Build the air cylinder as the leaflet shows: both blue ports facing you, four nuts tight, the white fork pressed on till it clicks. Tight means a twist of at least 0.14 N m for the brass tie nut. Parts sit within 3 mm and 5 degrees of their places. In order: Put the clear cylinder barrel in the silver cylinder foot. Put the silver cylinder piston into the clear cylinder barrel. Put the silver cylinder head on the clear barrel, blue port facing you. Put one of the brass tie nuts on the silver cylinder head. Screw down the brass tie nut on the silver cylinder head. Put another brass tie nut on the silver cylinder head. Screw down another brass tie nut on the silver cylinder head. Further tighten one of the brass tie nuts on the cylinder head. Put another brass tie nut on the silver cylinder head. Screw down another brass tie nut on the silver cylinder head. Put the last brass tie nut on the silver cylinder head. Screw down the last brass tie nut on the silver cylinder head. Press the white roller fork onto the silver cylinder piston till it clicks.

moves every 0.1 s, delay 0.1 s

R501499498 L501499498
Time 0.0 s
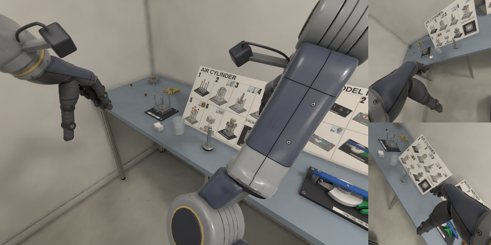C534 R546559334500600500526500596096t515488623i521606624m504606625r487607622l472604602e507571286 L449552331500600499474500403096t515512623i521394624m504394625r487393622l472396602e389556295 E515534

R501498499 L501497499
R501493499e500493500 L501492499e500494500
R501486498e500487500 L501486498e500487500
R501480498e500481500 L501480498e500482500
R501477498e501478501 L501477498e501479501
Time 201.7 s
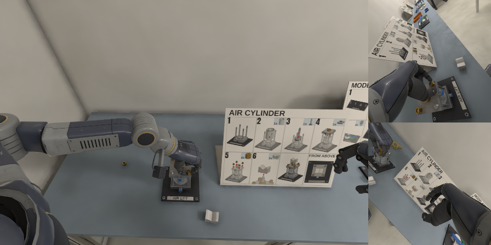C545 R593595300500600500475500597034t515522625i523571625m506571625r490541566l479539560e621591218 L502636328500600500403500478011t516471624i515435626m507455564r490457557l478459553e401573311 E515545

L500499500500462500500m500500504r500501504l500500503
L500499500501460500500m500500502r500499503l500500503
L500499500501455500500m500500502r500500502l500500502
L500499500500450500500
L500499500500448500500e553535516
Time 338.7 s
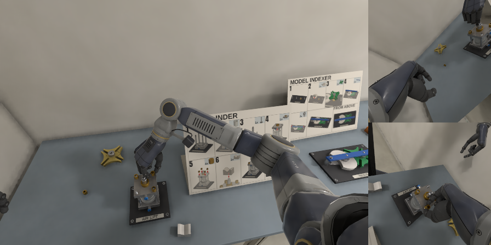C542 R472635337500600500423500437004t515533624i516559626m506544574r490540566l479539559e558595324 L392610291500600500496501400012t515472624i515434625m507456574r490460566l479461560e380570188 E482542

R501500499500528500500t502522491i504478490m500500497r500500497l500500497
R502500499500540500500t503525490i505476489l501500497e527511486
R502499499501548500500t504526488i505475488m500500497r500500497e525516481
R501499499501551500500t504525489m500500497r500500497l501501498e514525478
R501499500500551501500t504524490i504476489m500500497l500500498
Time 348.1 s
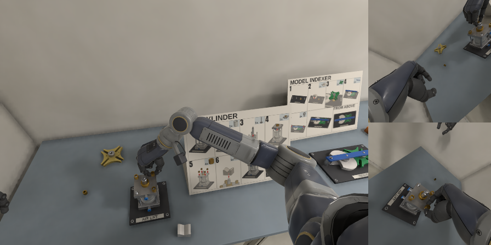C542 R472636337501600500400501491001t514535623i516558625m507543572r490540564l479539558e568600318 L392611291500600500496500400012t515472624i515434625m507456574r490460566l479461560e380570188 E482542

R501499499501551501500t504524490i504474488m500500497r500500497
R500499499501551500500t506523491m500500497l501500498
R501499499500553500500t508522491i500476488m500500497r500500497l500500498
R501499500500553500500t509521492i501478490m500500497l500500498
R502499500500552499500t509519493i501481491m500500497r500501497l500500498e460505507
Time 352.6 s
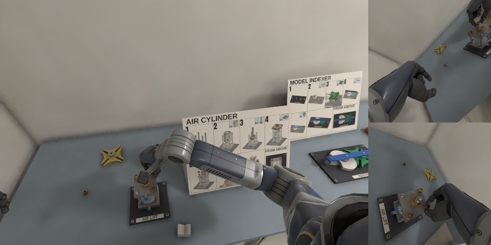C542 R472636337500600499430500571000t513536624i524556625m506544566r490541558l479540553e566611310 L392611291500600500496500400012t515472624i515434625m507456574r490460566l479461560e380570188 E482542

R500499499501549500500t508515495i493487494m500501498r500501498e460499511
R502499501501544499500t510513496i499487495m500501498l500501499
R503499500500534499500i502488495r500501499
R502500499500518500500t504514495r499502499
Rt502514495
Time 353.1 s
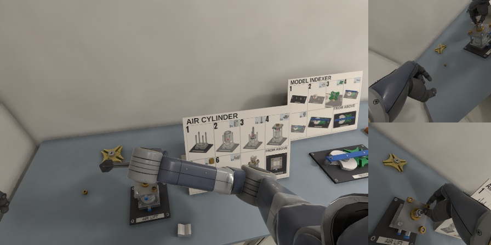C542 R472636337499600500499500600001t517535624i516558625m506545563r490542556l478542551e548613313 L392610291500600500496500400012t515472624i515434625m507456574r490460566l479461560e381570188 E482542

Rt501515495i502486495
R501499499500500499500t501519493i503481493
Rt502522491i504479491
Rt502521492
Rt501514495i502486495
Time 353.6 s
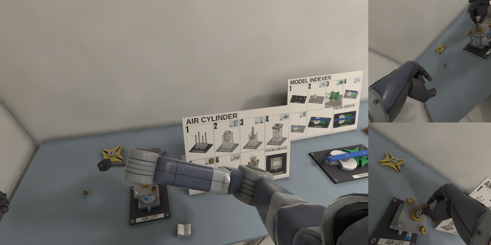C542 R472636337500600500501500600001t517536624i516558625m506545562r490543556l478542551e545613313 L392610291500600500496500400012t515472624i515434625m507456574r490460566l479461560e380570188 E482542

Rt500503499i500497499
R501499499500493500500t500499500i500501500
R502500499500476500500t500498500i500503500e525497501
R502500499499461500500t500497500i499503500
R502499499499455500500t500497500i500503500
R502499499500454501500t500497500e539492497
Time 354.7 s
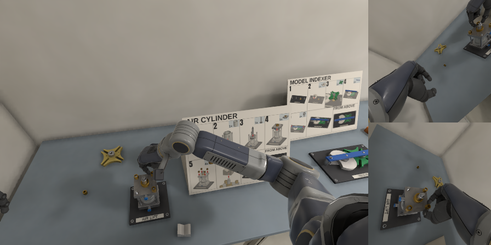C542 R472636337501600501402501520010t516530624i515565625m506544567r490541560l478539555e570604315 L392611291500600501496501400012t515472624i515434625m507456574r490460566l479461560e380570188 E482542

R501499500499454501500l500500503
R501499500500453501500m500500502r500500502
R500498499500459501500m500500502r500500502
R500498499499476501500m500500502r500500502l501500502
R501499499m500500502r500500502e495495504
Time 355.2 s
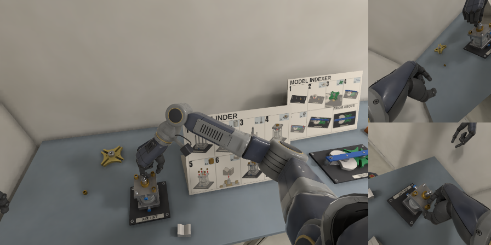C542 R472636337500600500413500451011t515529624i515565625m507543571r490541564l478539558e563598321 L392611291500600500496500400012t515472624i515434625m507456574r490460566l479461560e380570188 E482542

Rm500500502
Rm500500502r500499501
hold
hold
R501501500
hold
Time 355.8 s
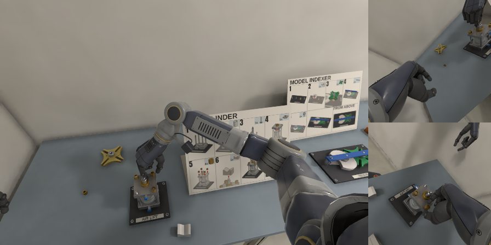C542 R472636337500600500414499449011t515529624i515565625m507543574r490540566l479539559e562597322 L392611291500600500496500400012t515472624i515434625m507456574r490460566l479461560e380570188 E482542

hold
R502500499t500501500i500498500
R502500499501501500500t500504500i501495500
R501500499501502500500
R501499499500504500500t500504500i501495500
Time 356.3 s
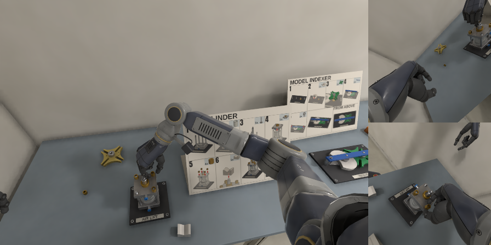C542 R472636337500600500413500450007t515531624i515562626m507543574r490540566l479539559e562597322 L392611291500600500496500400012t515472624i515434625m507456574r490460566l479461560e380570188 E482542

R501499499500514500500t500503500i500496500
R501500499500527500500t500503501i499500500
R501500499500539500500t500505498i501492497m500500499r500500499l500500499
R501499499500546500500t501513495i503484494m500500497r500500497l500500497e514521481
R501499499500549501500t502516494i503482493
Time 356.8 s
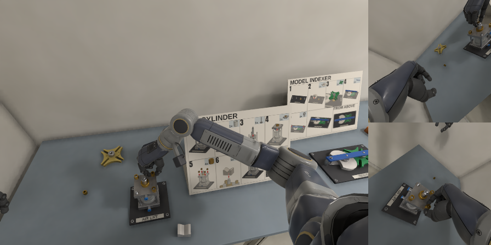C542 R472637337501600500400501495002t515535624i516560625m507543574r490540565l479539559e568601317 L392611291500600500496500400012t515472624i515434625m507456574r490460566l479461560e380570188 E482542

R501499500500550501500t503517493i504481492m500500497r500500497
R501499500500551500500t503521492i504477490m500500497r500500497l501501498
R501499500500552499500t503520492m500500497l501501498
R501499499500552500500t504522491i502476489m500500497r500500497l501501498
R501499500501551500500t504521491i503477490m500500497r500501497l500500498e461504506
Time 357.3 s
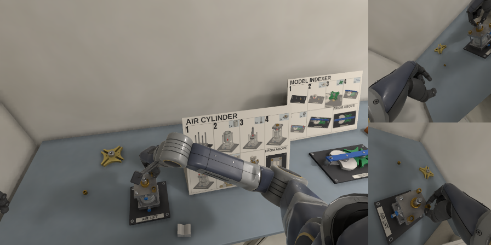C542 R472637337500600499438500578000t514536623i517558625m507543569r490540561l479540555e564612311 L392610291500600500496500400012t515472624i515434625m507456574r490460566l479461560e380570188 E482542

R502499500501546499500t504520492i504479491m500500497l500500498
R502499500500539499500t504519493i504480492m500500497r500501497l500500498e462497507
R502499499500525499500t503518493i503482492m500500497l500501498
R501498499500510499500t502517494i503483493r500501498
R501499499500502500500t503516494m500501498l500501499
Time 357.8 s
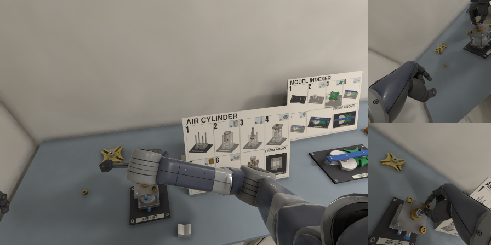C542 R472637337499600500500500600000t515535624i519557625m507544564r490541557l478541552e547613313 L392611291500600500496500400012t515472624i515434625m507456574r490460566l479461560e381570188 E482542

Rt503515495i502485494r500501499
Rt502514495i502487495
Rt501506498i501494498
R502499499500498500500t499500500i501500500m500499501
R501499499500484500500t499498500i500501500
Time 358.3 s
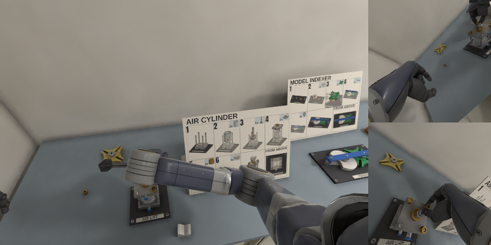C542 R472637337500600500500500600002t517535624i516558625m507545563r490542556l478542551e546613313 L392611291500600500496500400012t515472624i515434625m507456574r490460566l479461560e381570188 E482542

R501499499500465500500t499497500i499502500e533498500
R502499499500453500500t499496500i499503500
R502499499500449500500
R501499499500448500500i500502499e538486500
R501499499500449501500
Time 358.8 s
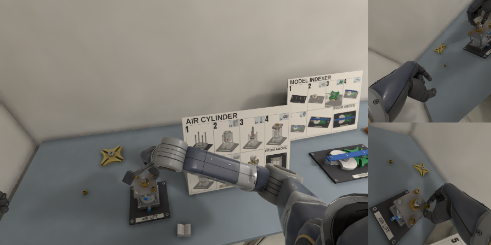C542 R472636337501600500433500575008t516530624i516562626m507544564r490542556l478542551e562611312 L392610291500600501496501400012t515472624i515434625m507456574r490460566l479461560e380570188 E482542

R501499500499450501500i500501500r500499501l500500501
R501499500499450501500m500500505r500499502l500498504
R501499500500450501500i500501500r500499506l500499503
R500499500500450501500i500501500m500500503r500499505l501498505
R500498499499463501500t500499500m500500502
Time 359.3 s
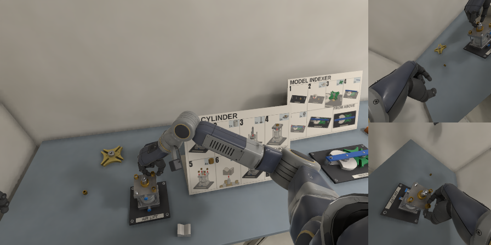C542 R472637337501600501401501490009t516530624i516564625m507543568r490541560l478540554e570602316 L392610291500600500496501400012t515472624i515434625m507456574r490460566l479461560e380570188 E482542

R500498499499483501500m499500502r500500502
Ri499500500r500500502l500500502
Rm500500502r500500502
Rm500500505r500500503l500500502
Rt499504500i500496500
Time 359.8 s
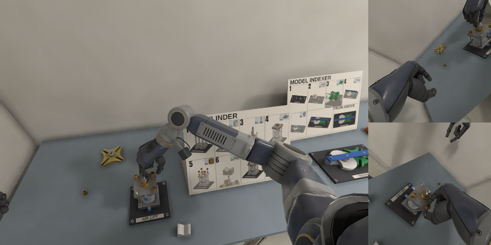C542 R472636337500600500406500466010t516529624i515565625m506543570r490540564l478539558e565599320 L392610291500600501496501400012t515472624i515434625m507456574r490460566l479461560e380570188 E482542

hold
R501500499500501500500i501496500
R501500499500502500500t500503500i500496500
R501499499501510500500t500503500
R501499499501522500500t500501500i500499500e511503494
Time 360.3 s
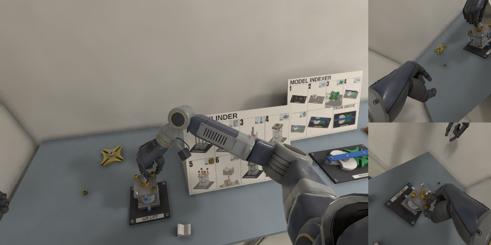C542 R472636337500600500405500469004t515533624i516560626m506543574r490540566l478539559e566599320 L392610291500600500496500400012t515472624i515434625m507456574r490460566l479461560e380570188 E482542

R502500499500533500500t501508498i501491497m500500499r500500499l501500499
R502500499500541501500t503519493i504480492m500500497r500500497l501500497
R501500499500546500500t504525490i505474488
R501499499500548500500t503522490m500500497r500500497
R500499499500548500500t503522491m500500497r500500497l500500498
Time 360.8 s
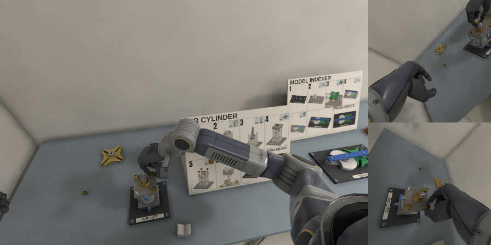C542 R472637337500600500408500539000t515536623i517558625m506543572r490540563l479539557e571604314 L392610291500600500496500400012t515472624i515434625m507456574r490460566l479461560e380570188 E482542

R501499499500550500500i504476489m500500497l500500498
R501499500500551500500m500500497r500500497l501501498e463511503
R501499500500550500500t503521492i504478491m500500497r500500497l501501498
R501499499501547499500t503520492i503479491m500500497l500501498
R501499499501542499500t503519493i503481492m500500497r500501497l500500498e457500503
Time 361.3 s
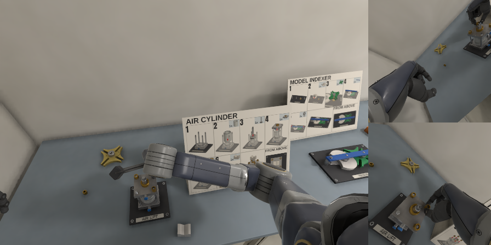C542 R472636337499600500475500597000t515535624i516558625m506544567r491540559l479540554e556611313 L392610291500600500496500400012t515472624i515434625m507456574r490460566l479461560e380570188 E482542

R501499499500533499500t503518494i501482493m500500497l500500498
R501499500500518499500t506516495i497485494l500501498
Rt506515495i502487495m500501498r499501499
Rt505513496i502488496
Rt503511496i501490496r499502499
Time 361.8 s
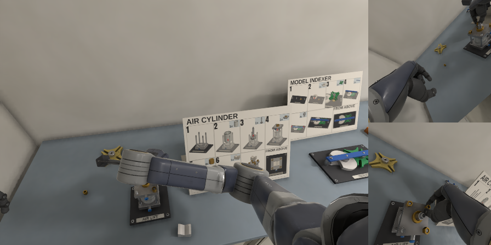C542 R472636337500600501514500599001t515535624i517557625m506544564r490541556l479541551e543612314 L392611291500600500496500400012t515472624i515434625m507456574r490460566l479461560e381570188 E482542

R502500499i501491497m500501499
Rt500509497i501492497
Rt500504499i501496499r500499500
R502499499500498500500t500499500i501500500m500499501
R502500499500484500500t500498500i500501500
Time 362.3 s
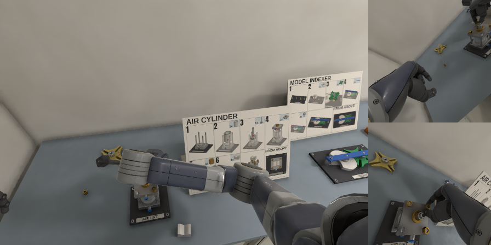C542 R472637337500600500514500599003t517534624i516558625m506545563r490542556l478541551e543612314 L392611291500600500496500400012t515472624i515434625m507456574r490460566l479461560e381570188 E482542

R501500499499466500500t500497500i499503500e534498501
R501499499499455500500t500496500i499504500
R501499499500451501500e546494498
R501499499500450501500t500498500
R501499499500450501500i500502500m500500502r500500503l500499501
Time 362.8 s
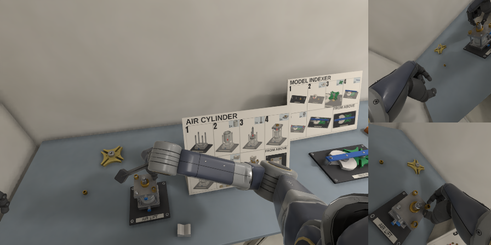C542 R472637337501600500446501584009t517530624i516563626m507544564r490542556l478541551e559610314 L392610291500600501496501400012t515472624i515434625m507456574r490460566l479461560e380570188 E482542

R501499500500451501500t499500500m500499507r500499503l500498505
R501499500500452501500r500499507l500499504
R501499500500452501500m500500504l500499503
R501499500500452501500i499500500m500500502l501500502
R501499500499452501500m500500502r500500502
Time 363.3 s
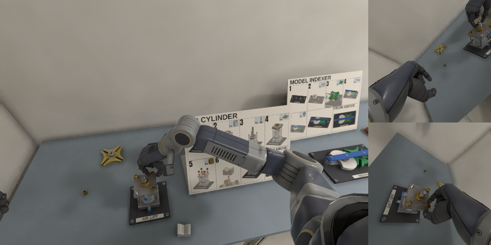C542 R472637337501600501400501508010t516529624i516565626m507543570r490540563l478540555e571602316 L392610291500600501496501400012t515472624i515434625m507456574r490460566l479461560e380570188 E482542

R500499499499451500500r500500502l500500502
R500498499500461501500m500500502r500500502l500500502e476486515
R500498499500481501500m500500502
Rr500500501l500500502
Rm499501502
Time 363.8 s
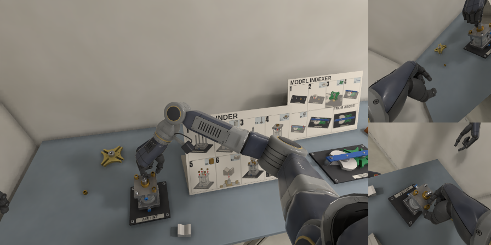C542 R472636337500600500415500448010t516529624i515565626m507543573r490540565l478540558e563595322 L392611291500600500496500400012t515472624i515434625m507456574r490460566l479461560e381570188 E482542

hold
Rl501500501
Rt499503500i501495500
Rt499504500i501494500
R501500499500501500500i501494500
R501500499500502500500t500503500
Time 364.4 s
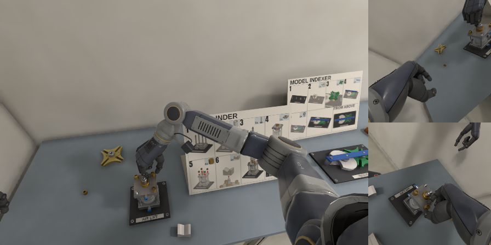C542 R472636337500600500414500448006t515531624i516561626m506544574r490540566l479539560e562595323 L392611291500600500496500400012t515472624i515434625m507456574r490460566l479461560e380570188 E482542

R502500499500504500500t500499500
R502500499500515500500t501508497i502489496m500500498r500500499l500500499
R502500499500527500500t502517494i503480492m500500497r500500497l500500497
R502499499500537500500t502520492i504478490
R502499499500545500500t503521492i504477489m500500497r500500497e515519482
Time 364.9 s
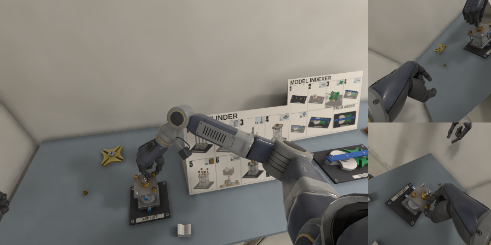C542 R472637337500600500405500469001t515535623i516558625m506544573r490540565l479540559e567598320 L392611291500600500496500400012t515472624i515434625m507456574r490460566l479461560e381570188 E482542

R502499500501549500500t504521492m500500497r500500497l501501498
R502499500501549500500i505477489l501501498
R502499500501550500500i504478490m500500497r500500497l501501498
R502499500500553500500t505519493i504479491m500500497r500500497l500500498
R502499500500553500500t505518494i504480492l500500498
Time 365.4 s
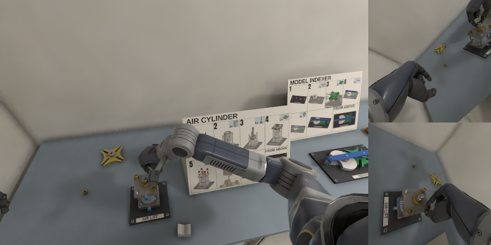C542 R472637337500600500416500554000t514535623i516557625m506544569r490540561l479540555e569607313 L392611291500600500496500400012t515472624i515434625m507456574r490460566l479461560e381570188 E482542

R502499500501551500500t504517494i504481492m500500497r500501497l500500498e460507505
R502499499501547499500t503516494i502482492m500500497l500501498e459500509
R501499499501540499500t504514495i496484493
R501499499500527499500t507513496i497485494m501500497r500501499l500501498
R502499499500512499500i501486495
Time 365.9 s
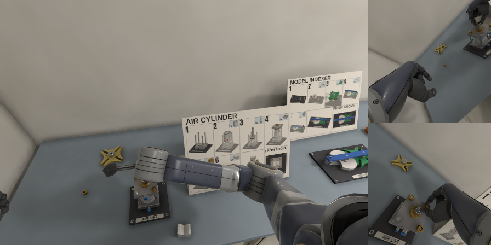C542 R472637337499600500490500599001t513535623i518557625m506545565r490541557l478541552e549612314 L392611291500600500496500400012t515472624i515434625m507456574r490460566l479461560e380570188 E482542

R503499498500503500500t505513496r499501499
R502499499r499501499
Rt503510497i501487495
Rt500505499i500494498
R501499499500499500500t499500500i501500500r501499501
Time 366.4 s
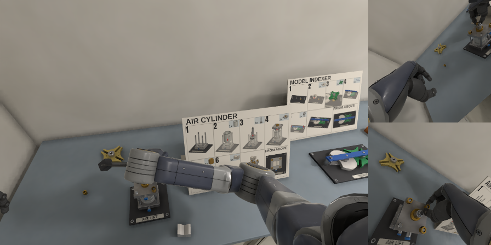C542 R472636337500600500501500600002t517535624i517558626m507545562r490542556l478542551e546612314 L392611291500600500496500400012t515472624i515434625m507456574r490460566l479461560e380570188 E482542

R501500499500486500500t499499500i500502500e514497502
R501500499500466500500t500498500i501503500
R502499499500454500500t500496500i500503500e544495498
R502499499500450501500i500503500
R501499499500449501500e540487499
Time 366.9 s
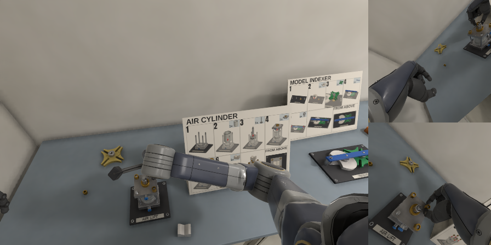C542 R472637337501600500451501587007t516531624i517562626m507545562r491541557l478542551e562610313 L392610291500600501496501400012t515472624i515434625m507456574r490460566l479461560e380570188 E482542

R501499499500449501500i499503500m500499502r500500502l500499501
R501499500500450501500m500499506r499500504l501497503
R501499500500451501500m500499507r499499503l500498505
R501499500500451501500i499501499m499500506
R500499500499451501500r500500502l500500503
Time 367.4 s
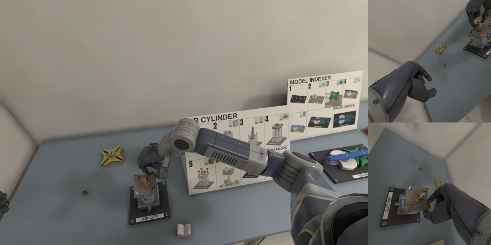C542 R472636337501600500402501521010t516530624i516565626m507543567r490541560l479539553e572601316 L392610291500600501496501400012t515472624i515434625m507456574r490460566l479461560e380570188 E482542

R500499500499461501500m500500502r500500503
R500499499500480501500t499499500i499500500m500500502r500501503l501499502
R501499498500494501500m500500502r500500502l501500502
Rm500500502r500500502
Rm500500502r500500502l500500502
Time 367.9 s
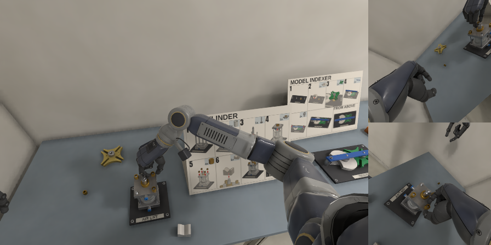C542 R472636337500600500406500467010t515529624i515566625m506543572r490541563l479539557e567598320 L392610291500600500496500400012t515472624i515434625m507456574r490460566l479461560e381570188 E482542

R501500500t500504500i500496500m500500502r500499502
hold
R501500500500501499500i500496500
R501499499500502499500t500503500i501496500
R501499499500508500500t500503500i501496500
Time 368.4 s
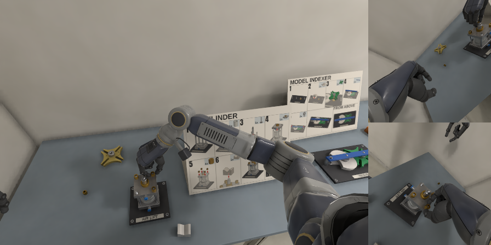C542 R472636337500600500405500468005t515533624i515562625m506543574r490540566l478539559e566598320 L392610291500600500496500400012t515472624i515434625m507456574r490460566l479461560e380570188 E482542

R501500499500519501500t500502499i500497499e512503494
R501500499500531500500t501515495i502485494m500500498r500501498l501501499e514508490
R502500499500540500500t503527489i504475488m500500497r500500497l501500497e508520484
R501500499501546500500t505531486i506470485
R501499499500549500500t505530485i506470484m500500497r500500497l501500497
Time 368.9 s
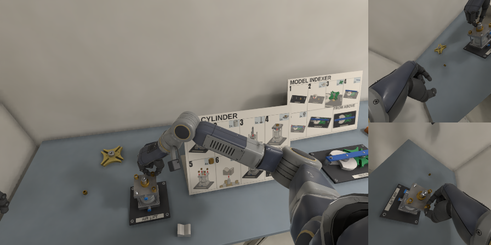C542 R472636337500600500402500519000t514536623i517558625m507543572r490540564l479539558e571604314 L392610291500600500496500400012t515472624i515434625m507456574r490460566l479461560e380570188 E482542

R501499499500550500500m500500497r500500497l501500497
R501499499500551500500t506528487i505471486m500500497
R501499500500551500500t505527488i505473487m500500497r500500497l500500498
R501499500500550499500t505525489i505475488m500500497l500500498e457504507
R501500499500548499500t504523491i504478490m500500497r500501497e455497509
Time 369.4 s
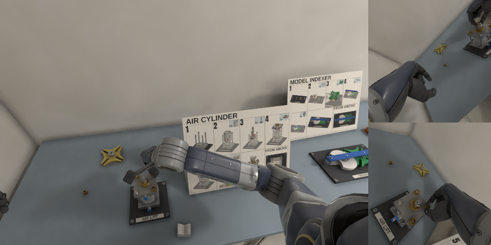C542 R472636337499600499449500586000t515536623i516558625m507543568r490540560l479539554e561612312 L392610291500600500496500400012t515472624i515434625m507456574r490460566l479461560e380570188 E482542

R501499499501542499500t504520492i504480491m500500497l500501498
R501499499500534499500t503518493i503482493m500500497
R501499499500519499500t503517494i501484494m500501498r499501499
R501499500500506499500t505516495i498485494m500501498l500501499
Rm500501499r500501499
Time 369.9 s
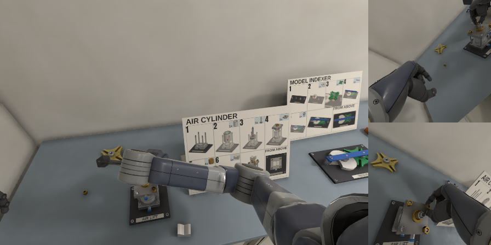C542 R472637337499600500514500599000t514536623i517558625m507544564r490541557l479540552e543612314 L392611291500600500496500400012t515472624i515434625m507456574r490460566l479461560e381570188 E482542

Rt504516494i502486494r500501499
R502500499t504515495i502487495r500502499l500501500
Rt503513495i501488495
Rt501506498i501494498r500501500
R501500499500499500500t499500500i501500500r500499500l500499500
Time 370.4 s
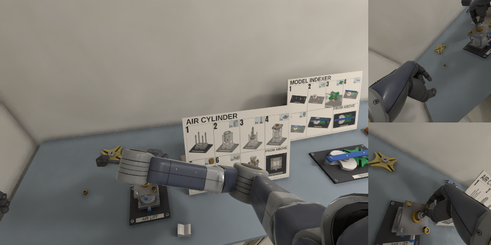C542 R472637337500600500515500599001t516535624i517558625m507545563r490543556l478542551e542612314 L392611291500600500496501400012t515472624i515434625m507456574r490460566l479461560e380570188 E482542

R501499499500487500500t499498500i501501500
R501499499500468500500t499497500i500503500r500499500e532497502
R502500499500455500500t499496500i499503500
R502500499500451500500e547494498
R501499499500450501500t500498500
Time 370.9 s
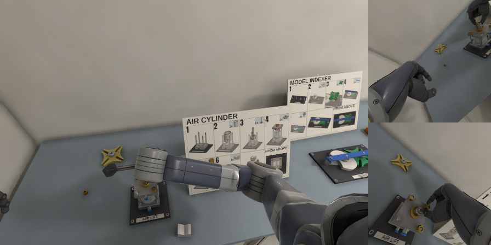C542 R472637337501600500465500594007t515531624i516562625m507545563r490542556l478541551e559610314 L392611291500600501496501400012t515472624i515434625m507456574r490460566l479461560e380570188 E482542

R501499499500450501500i500501500m500500502r500499502l501500501
R501499499500451501500t500499500i500502500m500497504r500497503l501499505
R501499500500452501500m500499507r500499506l501499504
R501499500499453501500i499502500m500500504
R501499500499453501500i499501500m500500503r500500503l500500502
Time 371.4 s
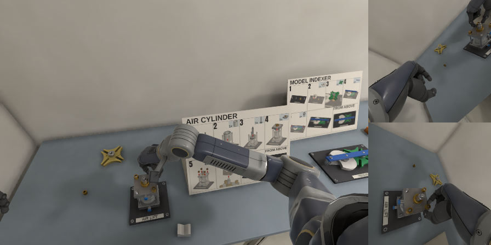C542 R472637337501600501407501537009t515530624i516564625m507543567r490539560l479540555e571604314 L392611291500600501496501400012t515472624i515434625m507456574r490460566l479461560e380570188 E482542

R501499500500453501500m500500502r500500502
R501499500500452500500r500500502l500500502
R500498499500460501500m500500502r500500502
R500498499499479501500m499500502r500500502l500500502e486492509
R501499499500494500500m499500502r500500502
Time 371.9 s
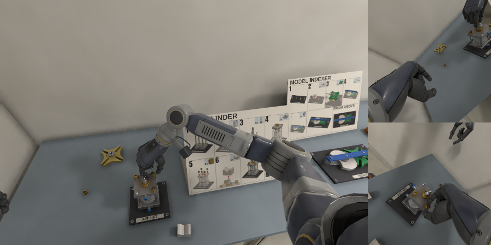C542 R472636337500600500410500455010t515529624i515565625m507543570r490540564l478540557e564597321 L392611291500600500496500400012t515472624i515434625m507456574r490460566l479461560e380570188 E482542

Rm500500502
Rm500500502l501500501
Rm500501502
Rt500502500i500498500
Rt500504500i500496500
